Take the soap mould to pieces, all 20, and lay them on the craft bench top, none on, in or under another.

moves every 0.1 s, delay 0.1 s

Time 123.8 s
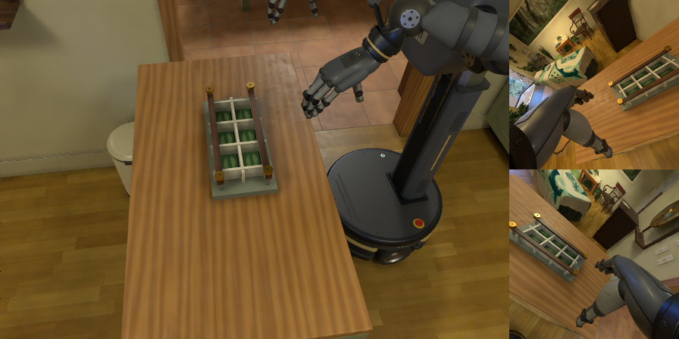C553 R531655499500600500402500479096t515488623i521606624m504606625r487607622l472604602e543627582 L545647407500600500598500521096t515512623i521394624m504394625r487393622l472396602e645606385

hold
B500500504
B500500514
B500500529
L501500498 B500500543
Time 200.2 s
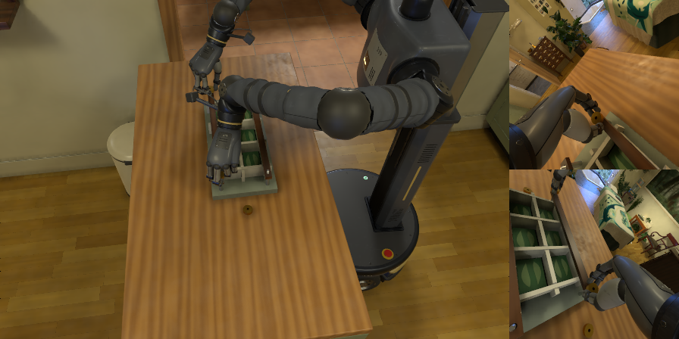C553 R470707486500600500436500423015t522531624i524559625m506563626r490543556l478542551e523644574 L481707405500600500525500597019t516471624i524437625m506438625r490457556l478458551e544628379

hold
L500500500
Rt496507498i499497499m500494497 L500500500500501499500t500491498i499503499m500502499
R496500504501503500500t499502500i500499500m500498500 L501500500500503500500t500498500i500501500m500501500
R496500504501509500500t500499500i500501500m500501500 L501500500500508500500t500501500i500499500m500499500
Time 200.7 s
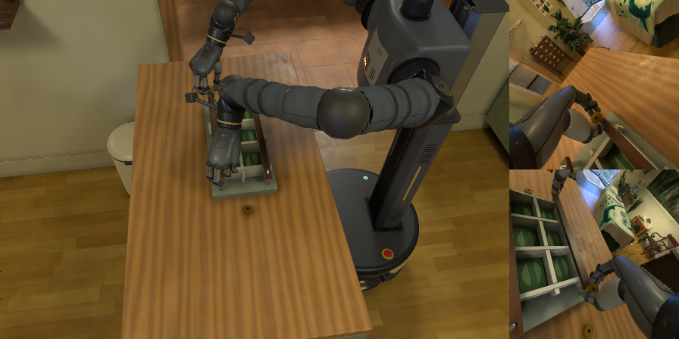C553 R470707486500600499437500423015t522531624i524559625m506563626r490543556l478542551e523645574 L481707405500600500525500597019t516471624i524437625m506438625r490457556l478458551e544628380

R497500504500520500500t499498500i500502500m500502500 L501500500500519499500t500502500i500498500m500497500
R498500503500530500500t499497500i500503500m500504500e499489492 L501500500500530499500t500503500i500496500m500496500
R499501502501538499500t498495500i499506500m500505500r500499501l500500501 L500500500501539500500t499505500i500493500m500493500r500501501l500500501e525505470
R499500501501544500500t495493500i499509499m500506500r500498503l501498503 L500500500501545500500m500494500r500502504l500501504
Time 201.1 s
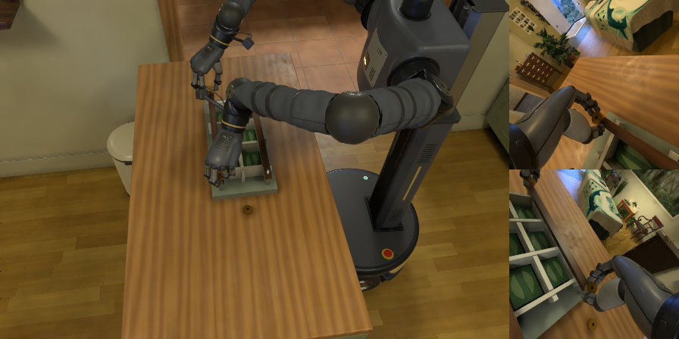C553 R469707487500600500418500443021t523528625i525563626m506565626r490543556l478542551e523641572 L482707405501600500550500586024t516474624i524435626m507435625r490457556l478458551e548628375

R500500499501548500500t494495500i499509499r501497505l501497504 L500500500501549500500t499502500r500501503l501503504
R500500499500549500500t495498500i500504500r500499506l500499504 L500500500501552500500i500499500r500502506l500501504
R500500500500544501500l500500503 L500500500500547501500r500500504e529508478
R500500500501538500500r500500504l500500503 L500500500500539501500r500500504l500500502e520495491
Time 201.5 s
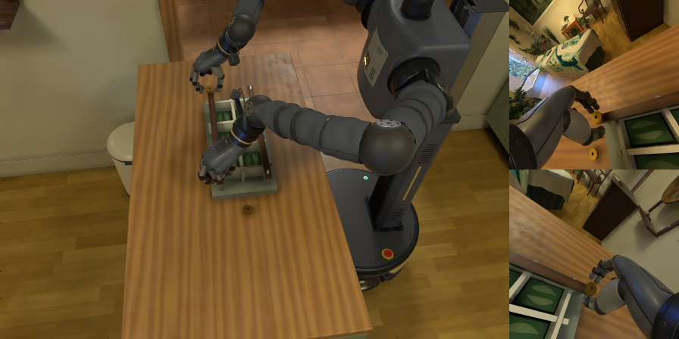C553 R469707487500600500400500500034t517522625i524572625m506571626r490540560l478540554e520637559 L482707405501600500592499540034t515478624i524429626m507429625r490458559l479460554e562633361

R500501500501535499500t499501500i500499500r500500502 L500500501501535500500r500500502e513488499
R500501500500532499500r500500502 L500499501501533500500r500500502l500500502
R500500500500530500500r500500502l501500501 L499499500501532500500l500500502
R500500499501529500500l501500501 L500500498501531500500r500500502
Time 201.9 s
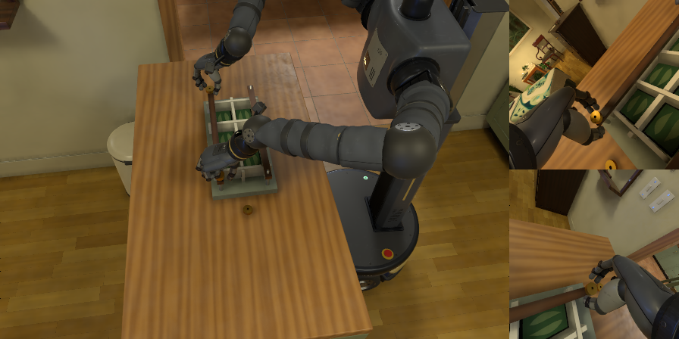C553 R469707487500600499420500560033t515523625i524571626m506571626r490541565l478540558e517637545 L482707405501600500597499475033t515478624i524429626m507429625r490459564l478460557e568631358

R500500499501530499500 L500500498500531501500r500501501l501500501
R500500500500532500500l500500501 L500500500500534501500r500501501l501500501
R500501501500533500500 L500500501500536500500
R500501501500536500500 L500501500500539500500
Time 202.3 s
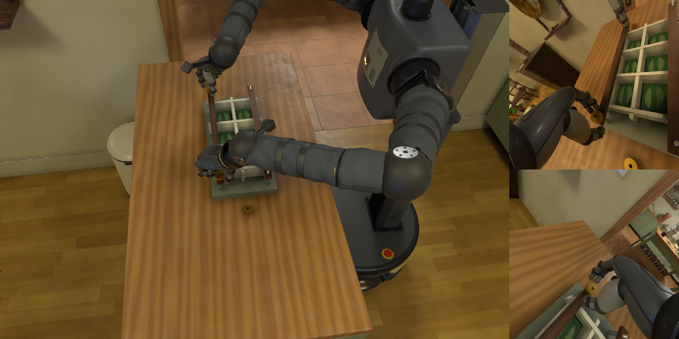C553 R469707487500600500457500590033t515523625i524571626m506571626r490540566l479539559e516640534 L482707404500600500573500432033t515478624i524429626m507429625r490460566l479460559e568641354

R500500500500542500500e497526473 L500501500500545500500e472507514
R500501500500544500500e501521470 L500500501500546500500e466494522
R500503501500537499500e505505470 L499500502500539500500e469491525
R500500501500529500500e507498472 L500500501500531500500e473491524
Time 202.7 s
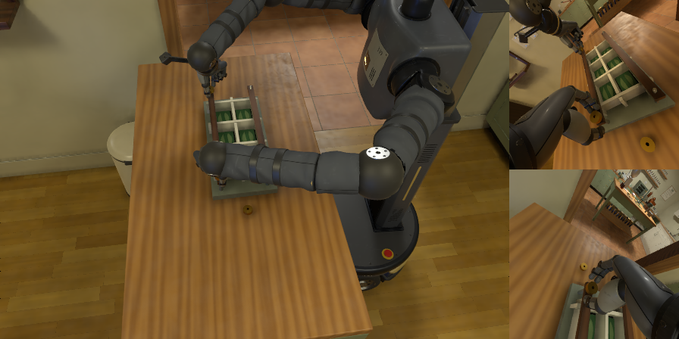C553 R469708487500600500517500598033t515523625i524571625m506571626r490540566l479539560e515649522 L482708404500600500517500402033t515478624i524429626m507429625r490460566l479460559e557644360

R500500501501526500500e508500473 L501500500500528500500e476492525
R500499500500521500500e508501476 L500499500500523500500e480493521
R499499499500511500500 L499500500500512500500
R500500500500503500500
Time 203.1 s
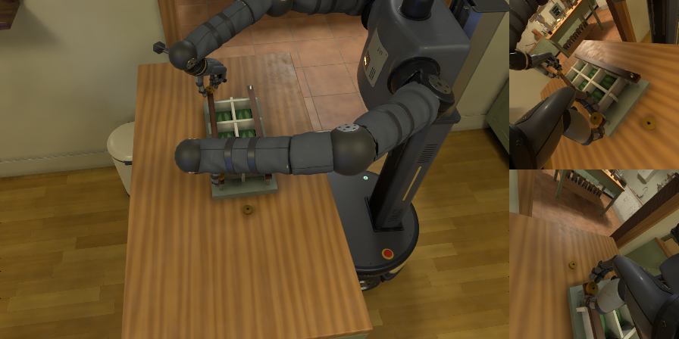C553 R469708487500600500555500584033t515523625i524571625m506571626r490540566l479539560e519648510 L482707404500600501475501403033t515478624i524429626m507429625r490460566l479460559e546641370

R501500500
hold
hold
R500500500500499500500t500506500i500495500m500494500 Lt500495500i500506500m500505500
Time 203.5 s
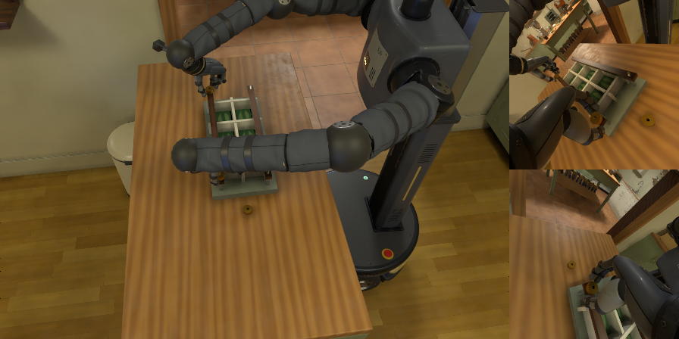C553 R469707487500600500557500582033t515523625i524571625m506571626r490540566l479539560e519649509 L481707404500600501472501404033t515478624i524429626m507429625r490460566l479460559e545641371

R500500500500497500500 L500500500499498500500
R500500501500495500500i500494500m500494500 L501500500500495500500t500495500i500506500m500505500
R501499501500492500500t500505500i500494500m500496499e498494508 L501499500500492500500t500495500i500506500m500505500
R500499500500486500500t500500499i500494500m500499499 L501500500500486500500t500496500i500506500m500505500
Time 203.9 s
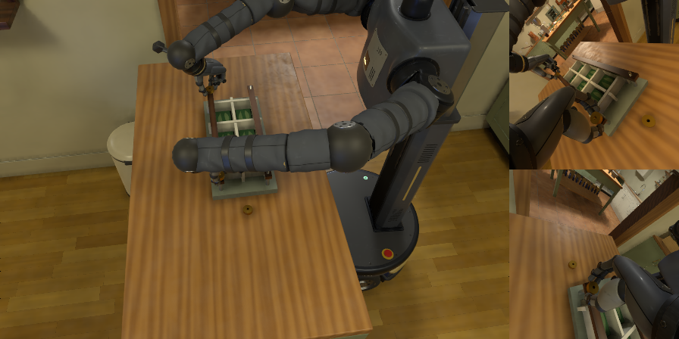C553 R469708487500600501554499584023t515528625i524566626m506566626r490540566l479539560e519648510 L481708404500600500475500403023t515473624i524435626m506434625r490460566l479460559e546641370

R499500500500479500500i500494500e498491517 L501500500500478500500t500498500m500500499
R500500500500466500500t500503499i500499499m500498499e494492530 L501500499500465500500t501495499i499502499m500502499
R500499500499454500500t500509499i499498499m500495499r500500499l500500499e492492540 L500500499499452500500t502490497i499504498m499505498r500500497l500500498e534481482
R500498499499449500500t501513497i499497498m500494498r500500497l500500497 L500499499499446500500t502487496i499506497m499508497
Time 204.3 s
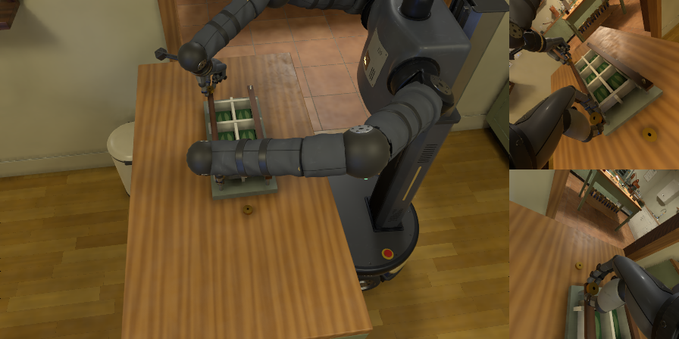C553 R469708487500600501521499598020t515528624i524561626m506565625r490540566l479539560e517644518 L482708405501600500511500401020t515471625i524438626m507434625r490460566l479460559e554638364

R500499500500449500500t500515496i499494498m500493498l501500497 L498500499500446501500t501489497m499509497r500500497l501500497e526460504
R500500501501456500500t499514496r500500497e500489535 L498500500500453501500t500491497r500500497
R500500502500463500500r500500497l501501498 L499499499500460501500r500500497l501499498
R500500502500467500500t498513496l501500498 L499500498499465501500t499491497r500500497l500500498e495454544
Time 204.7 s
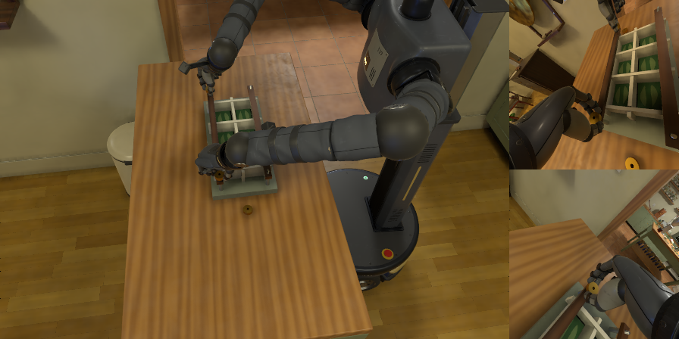C553 R469707487500600500456500590017t517530624i524561625m506564625r490540564l479540557e516639534 L482708405501600500572499431017t517468624i524439625m506434625r490460563l479460557e564621366

R500499502500475500500i499496499r500500497l500500498 L500500497499474500500r500500497l500500498e495471532
R500500502500485500500t497514496r500500497l500500498 L500500497499483500500e499489513
R500500502501489500500 L500500497499488500500t498491497m500508497r500499497l500499498e501497503
R500500502501490500500r500501497l500501498 L501500497499489500500e501500499
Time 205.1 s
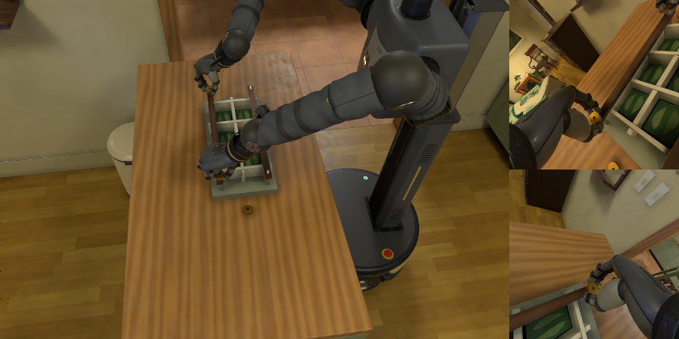C553 R469707487500600500420500560017t517529625i524560625m506563625r490540560l479540554e517636544 L482708405500600501596500473017t517469624i525439625m506435625r490460559l479460554e563609378

R499500503500490500500 L500500497499488500500e501501498
R499500503500490500500 L500500497499488500500t497491498r499499499l500499498e499500501
R499500503500490500500t497514496r500501499l500501499 L500500497499488499500e499499502
R499500503500490500500 L500500497499488499500e499501500
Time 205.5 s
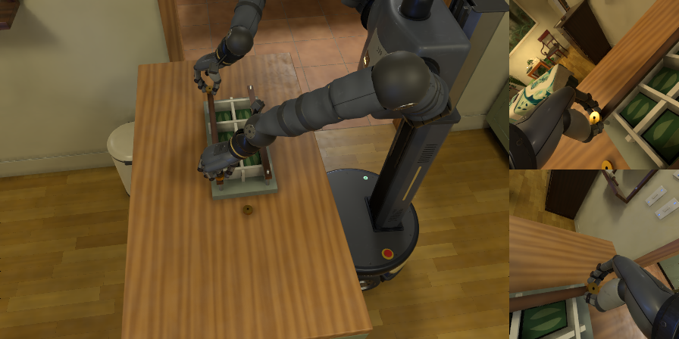C553 R469707486500600500411500546017t517529625i523560625m506563625r490541557l479541552e518636548 L482707405500600501599500490017t517469624i525438625m506435625r490459557l478459552e563609378

R499500503501489500500 L500500497499487500500r500498499e499503497
R499500503501478499500t496514496i500497499r499501499 L501500497498476500500e496510492
R499500503500463499500 L500500497498460499500e488518491
R499500503500454500500 L500500497499450500500e479523495
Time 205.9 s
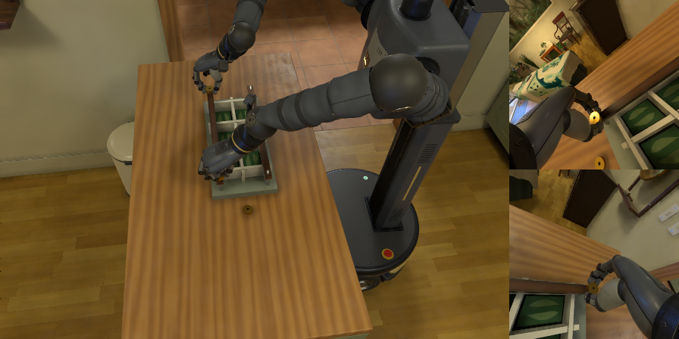C553 R469707486500600500403500522017t516529625i524560625m506563625r490542557l478542551e519636554 L482707405500600501599499515017t517469624i525438625m506434625r490457556l478458551e562611377

R499500504500452500500 L501500496499449500500e473526500
R498500504500455500500 L501500496499452499500e471528503
R497500503500461500500 L501500496499457499500t496490497e472528505
R497500503499464500500 L502500497499460499500e475524509
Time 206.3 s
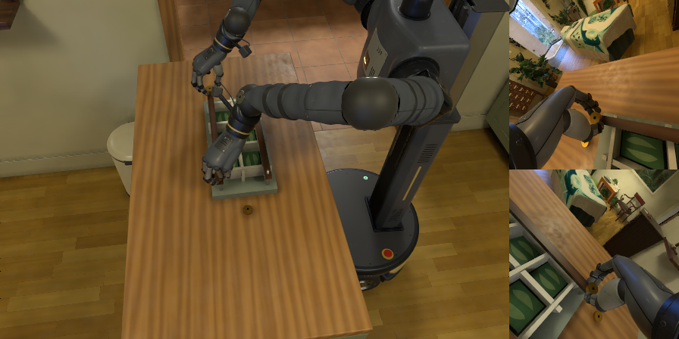C553 R470707486500600501412500453017t516529625i524560625m507563625r490542556l478542551e523640570 L481707405499600501563499578017t517469624i525439625m506435625r490457556l478458551e551621377

R496499503499473500500 L503500497499470498500e482516509
R496499502499488500500 L503500498499486498500
L503500498499496499500
R497499502500500500500 Li498504499
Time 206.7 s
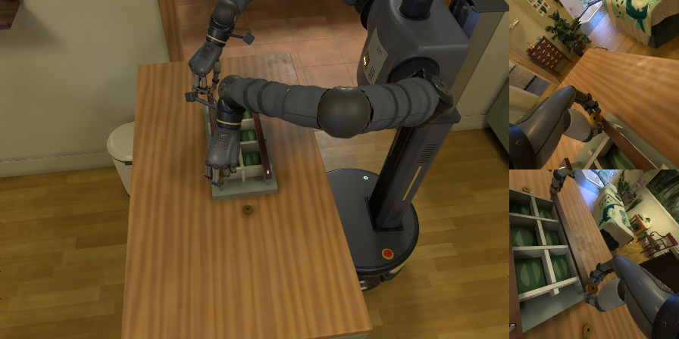C553 R470707486500600500436500423018t517529625i524560625m507563625r490542556l478542551e523645574 L481707405499600501526499597017t516470624i524439625m506436625r490457556l478458551e544628380

hold
hold
R497500502500504500500t497507498i499498499m500497498 L503500498499502499500t499494499i500502500m500503499
R498500502500508500500t499500500i500499500m500499500 L503500498499506499500t500501500i501500500m500501500
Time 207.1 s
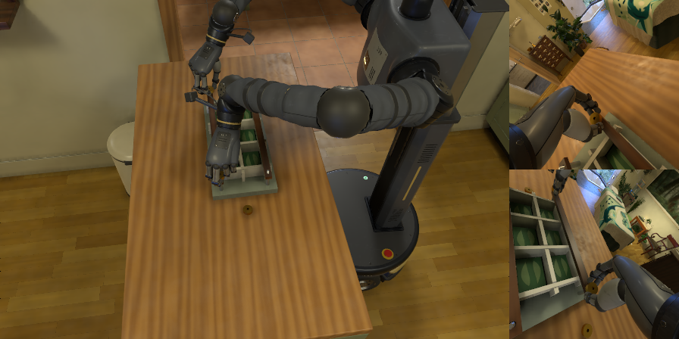C553 R470707486500600500437500422018t517529625i524560625m507563625r490542556l478542551e523645574 L481707405499600501525499597018t516470624i524439625m506436625r490457556l478458551e544628380

R498500502500517499500t500498500i500502500m500502500 L503500498499516499500t500501500i500499500m500498500
R498501502501528499500t500497500i500503500m500503500 L503501498500527499500t499502500i500497500m500497500
R499501501501537499500t500497500i500504500m500504500e496489484 L502500498500538499500t499503500i500496500m500495500
R500501500500543500500t499495500i500507500m500506500r500499502l500499501 L501500499500545499500t499505500i500493500m500495500r500501502l500501501
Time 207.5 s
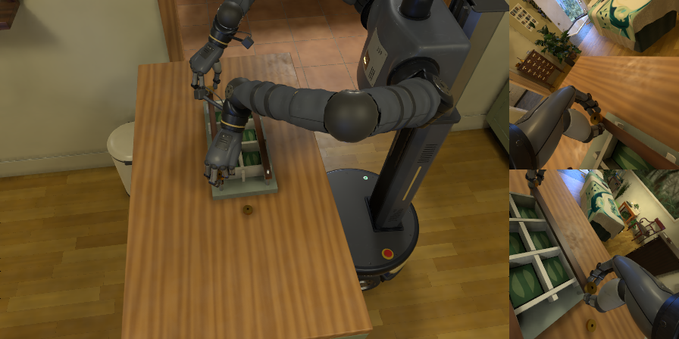C553 R469707487500600500420500440023t517526625i525563625m507565625r490542556l478542551e523641572 L481707405500600501547500588022t517473625i524437625m506434625r490457556l478458551e548628375

R500501499500547500500t499497500i499507500r500499504l500500503 L500499500500549500500r500503504l501502505e533514465
R499500500501550500500l500499504 L500499500500552500500r500501505l500501504
R500500500501546500500r500499506 L500499499500548501500i499498500r500501503l501502504e531510475
R500500499501539500500l501498504 L500500498500541501500r500500502l500501504e521497489
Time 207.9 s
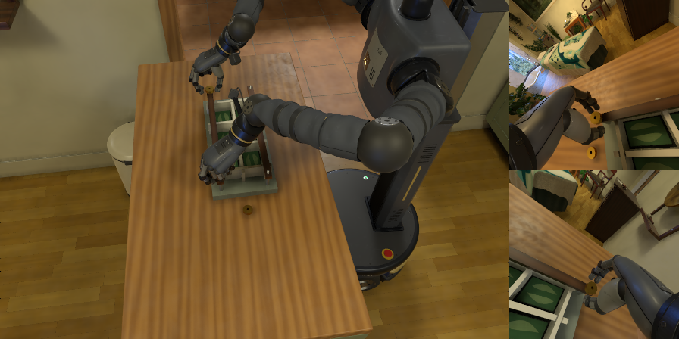C553 R469707487500600500400500507033t516523625i524571625m507571625r490541560l478541554e520637560 L482707405501600500594499534033t516477625i524430625m506429625r490459560l478460554e561632361

R500501501501535500500r500499505 L500499499500537500500r500500502l501501504e514489497
R500501501500532500500t499500500r500500502l501499503 L500499500500534500500r500500502l500499503
R500501500500531499500r500500502 L499499499500531501500r500500502l501500502
R501501499501530499500 L499499498501531501500r500500502l500500501
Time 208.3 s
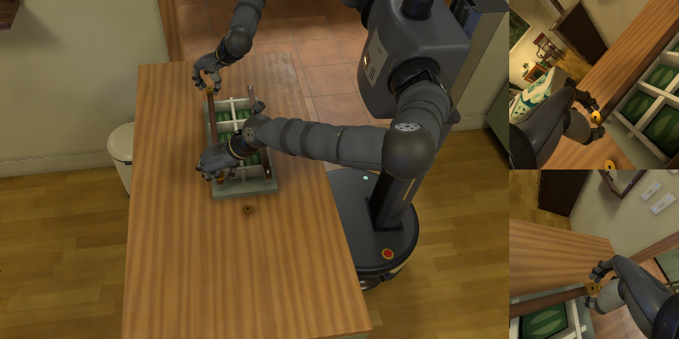C553 R469707487499600500419500558034t516523625i524571625m507571626r490540565l479539558e517637546 L482707405501600500597499477033t516478625i523429625m506429625r490459563l479461559e568631358

R501501499501529500500l500500501 L500500498500532500500r500500502
R500500500500532500500 L501500499500534500500
R500501502500534500500 L501500501500536501500r500501501
R500501501500536500500 L500500501500539501500r500501501
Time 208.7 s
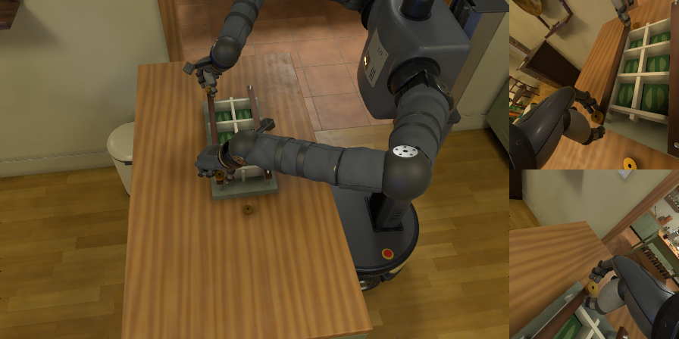C553 R469707487500600500455500589034t515522625i524571625m507571626r490540566l478539559e516640534 L482707404501600500575499434033t516478625i523429625m506429625r490459565l478461560e568641354

R500500500500542500500e498525473 L500500500500545500500e473509513
R500500501500545499500e501520470 L500500500501547500500e466497522
R500501502500538499500e505506470 L499500501501540500500e468491524
R500500501500530500500e507498472 L499499502500533500500e472490525
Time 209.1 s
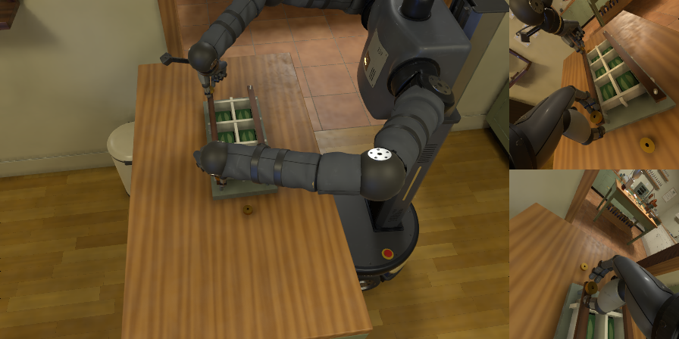C553 R469707487500600500516500599034t515522625i524571625m507571626r490540566l478539560e516649522 L482707404500600500519500402034t516478625i523429625m506429625r490460566l478461560e557645359

R501500501500527500500e508499472 L501499501499529500500e474490525
R500499500500522501500e508501476 L500499500499524500500e480492521
R499498499500511501500 L499500499500513500500
hold
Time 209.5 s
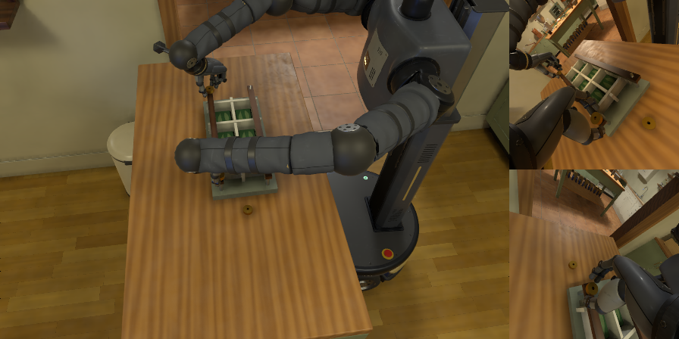C553 R469708487500600500552500585034t515523625i524571625m507571626r490540566l478539560e519648510 L482707404500600500478500402034t516478625i523429625m506429625r490460566l478461560e546641370

L501500500
hold
Rt500506500i500496500m500494500 L501500500499499500500t499494500i500505500m500505500
R500501501500499500500 L500500500499498500500
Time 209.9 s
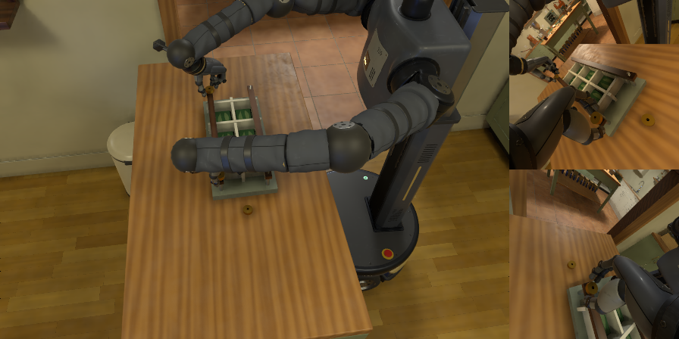C553 R469707487500600500557500582034t515523625i524571625m507571626r490540566l478539560e519648510 L482707404500600501471501404034t516478625i523429625m506429625r490460566l478461560e545641370

R500500500500497500500t500506500i500495500m500494500 L500500500500497500500t500494500i500505500m500505500
R500499500500494500500t500506500i500495500m500494500 L501500499500494500500t500494500i500505500m500505500
R500499500500490500500t500500499i500495500m500494499e498496507 L501500499500490500500t500495500i500505500m500505500
R500499500500485500500i500495500m500499499 L500500500500485500500t500499500i500501500m500501500
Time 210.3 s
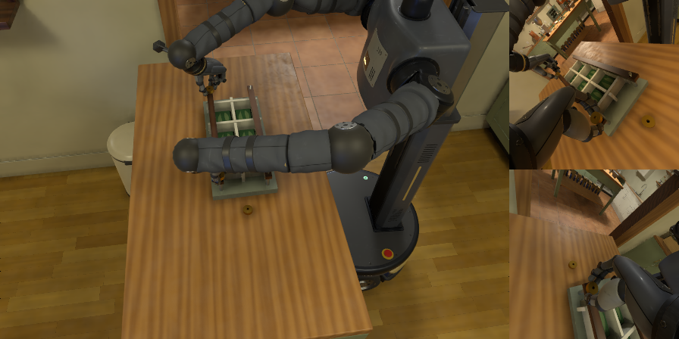C553 R469707487500600500553500585022t515528625i524566625m507565626r490540566l478539560e519647510 L482707404500600500477500403022t515471625i524435626m506434626r490460566l478461560e547641369

R500500501500475499500t500500499i500495500e496491520 L500500500500475500500t501494498i500502499m500503498
R500500501500462499500i500495500e493492533 L500500500500460500500t502489496i499504498m500505497r500500497l501500498
R501500499500452500500t500501500i500499500e493492540 L500500500500450500500t502486496i499506498m500507497e535478483
R501499499499448501500t500506499i500499499m499497499r500500499 L501499501500446501500i499507498r500500497l501499497
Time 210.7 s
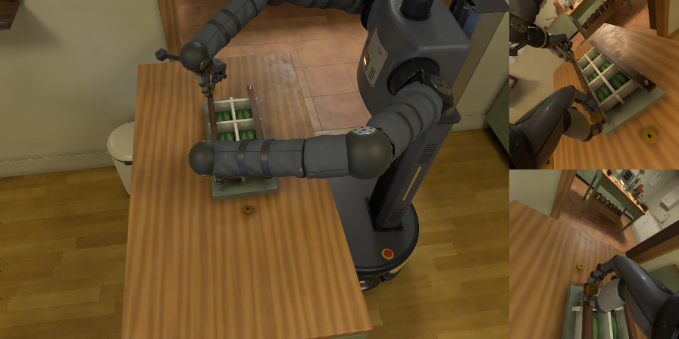C553 R469708488501600500516499599021t515526624i524560626m507564625r490540566l478539560e517644520 L481707404501600500517500401019t515469624i524435625m506435625r490460565l479461559e555637363

R501500500499450501500t500511497i499496498m499495498r500500497l501500497 L501499501499448501500t501488497r500500497e522457509
R501500500500457500500t501514497i499493498m499494498e501490534 L500499501500454500500r500500497l501500497
R501500501500462499500t499513497r500500497 L500499501500459500500t502488497r500500497l500500498
R501500502500469500500i499493498m500494498r500500497l501501497 L500499500499467500500e494457544
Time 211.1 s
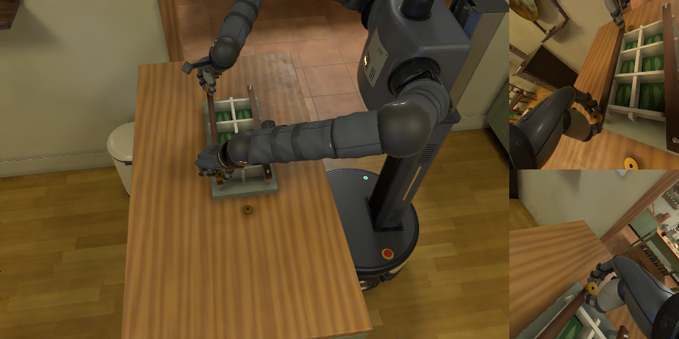C553 R469707487500600500445500583018t517529624i524561625m506563625r490540564l479539557e516638536 L482707405501600500581499441018t514469624i524436625m506435625r490460561l479460556e565620367

R501500502500479500500 L500499499499478500500r500499497l500500498e496479524
R501501501501487500500r500500497 L500500499500486500500e500494507
R501500501501490500500t497512497r500501497l500500498 L501500499501488500500t503488496l500499498e501499501
R501500502500490499500 L501499500500488500500e501500499
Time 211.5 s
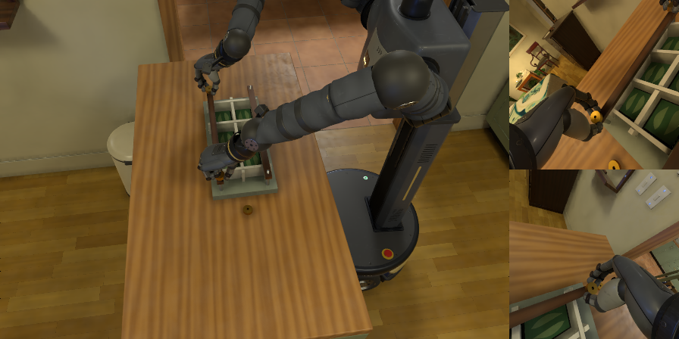C553 R469707487499600500419499558018t517529624i524560625m506562625r490540561l479540555e517636545 L482707405501600500597499474018t515469624i524436625m506435625r490459558l479460553e563609378

R500500502500490499500t497511497r500501497l500500498 L500500500499488500500r499499499l500499499e499500500
R501500502500490500500 L500500500500488500500e498499502
R501500502500489500500 L500499500500488500500e499499502
R500500502500489500500r500501499l500501499 L500500500500488500500t501488497i498507498r500499499l500499499e499502499
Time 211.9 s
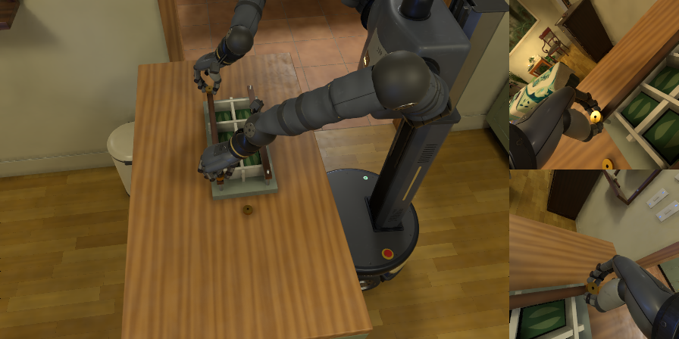C553 R469707487500600500410500544018t517529624i524561625m506563625r490541557l479540552e518636549 L482707405501600500600499492018t516469624i524436625m506436625r490459557l478459552e563608378

R500500502500484500500 L501500500500481500500t500490497i498506498m500505498e497507495
R500501502500469499500 L500500500499466500500r500498499e491515491
R500501502500457499500t497512497r499501499l500501499 L500500500499454500500t500492498i499505499m500503499e482521493
R500501503500453499500 L500499499500450500500t500490498i499505499m500503499e475524499
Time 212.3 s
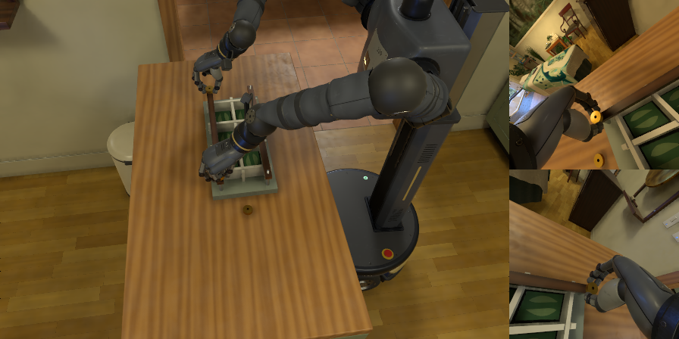C553 R469707486500600500401500513018t516529624i524560625m506563625r490542557l478541551e520636557 L482707405501600500597499525018t516469624i524436625m507436625r490458556l478458551e561612376

R499501503500453499500 L500499499500450500500t501489497i499506499m499504499e471526503
R499501503500458500500 L500499499499455500500t501486496m499505498e471527506
R499501503499463500500 L500500498499460500500i499506498e474522510
R498501503499468499500 L500500498500466499500e479518510
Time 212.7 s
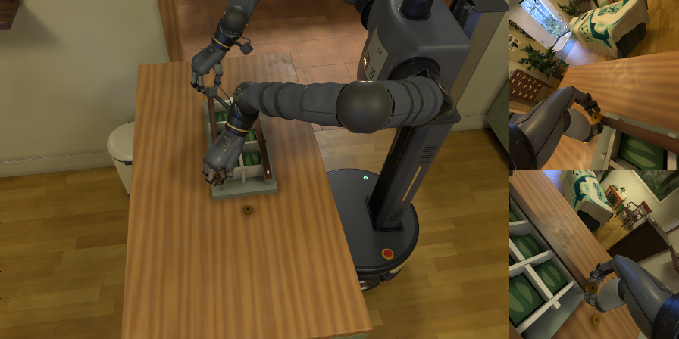C553 R469707486500600501416500446018t516529624i524561625m506563625r489543556l478542551e523641571 L482707405500600500555500584018t516470625i524436625m506437625r490457556l478458551e550623377

R498501503499482500500 L501500498500480499500t501486496m500503499
R498501502500495500500 L501500498
R498501502500500499500t496511496
hold
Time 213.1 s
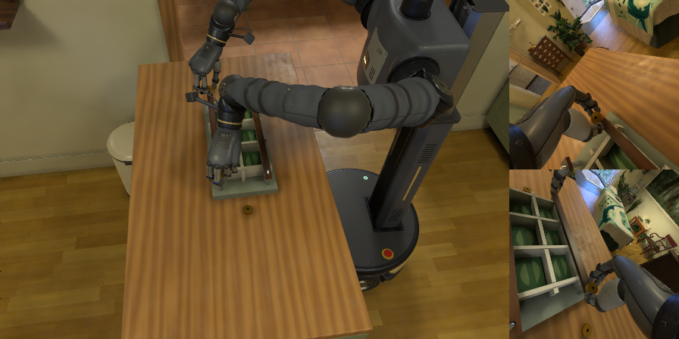C553 R470707487499600500437499423018t516529625i524561625m506563625r489543556l478542551e523645575 L482707405500600501525500597018t516470625i524437625m506437625r490457556l478458551e544628380

hold
R498501502500503499500t498508498i499496499m500496499 L500499498500502499500t500490497i499503499m500502499
R498501502501507499500t499502500i500499500m500499500 L500499498500506499500t500497500i500501500m500501500
R498501502501518499500t500499500i500501500m500501500 L500500498500516500500t500501500i500499500m500499500
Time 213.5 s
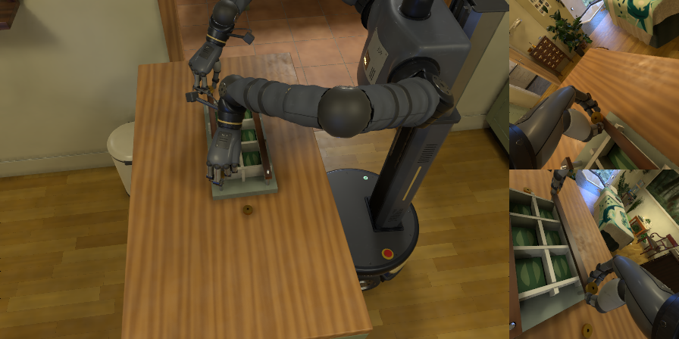C553 R470707487499600499436499423018t515529624i524561625m506563625r489543556l478542551e523645575 L482707405500600501526499596019t516471625i524437625m506437625r490457556l478458551e544628380

R498501502500529499500t500498500i500502500m500502500 L500500499500528500500t500502500i500498500m500497500e517502480
R498501501500538499500t500497500i500503500m500503500e496491485 L501500499500538500500t499502499i500496500m500496500
R499501500501543500500t500496500i500505500m500505500 L501500499500545500500t499504499i500495500m500495500
R500501499501547500500i499509499m500505500r500498503l500499501 L500501500500550500500t499505499i500495500m500495500r500501502l500500503
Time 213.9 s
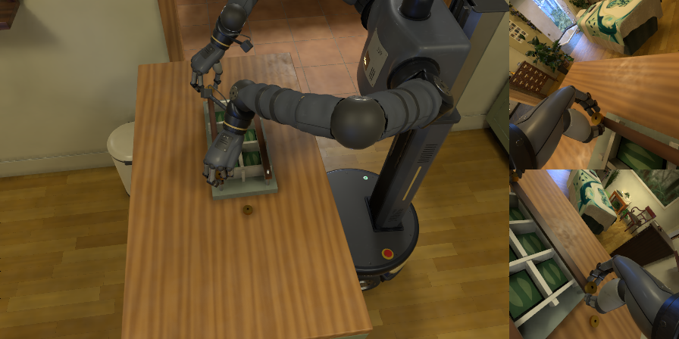C553 R469707487501600500411500454023t515526624i525564626m506565625r489543556l478542551e523640571 L482707404500600500560500580024t516474625i524435625m506435625r490457556l478458551e551629372

R500500500500550500500i499506500r500498506l501498505 L500501501501553500500t499503500r500502506l501502505
R499500500501546500500i499503500m500502500r500499505l501497505 L501500501501549501500r500502504l500501503e532509475
R499500500501539500500r500500503l501499506 L501500500500541501500r500502506l501502505e522497488
R500501501501535500500r500500502 L500499501500537500500m501499501r500501505e514489497
